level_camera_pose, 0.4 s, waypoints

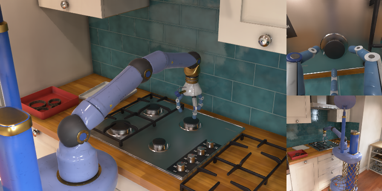R 198 808 1554, 0 100 0, -16 0 99, 85, tips 0 -50 147, 44 25 147, -43 25 147. Base. Camera 882, -1 42 91, 100 3 0
R550702639500600500484500599085t500500500i500500500m500500500 B500500500

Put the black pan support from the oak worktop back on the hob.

R549701639500600500484500599086m499501500
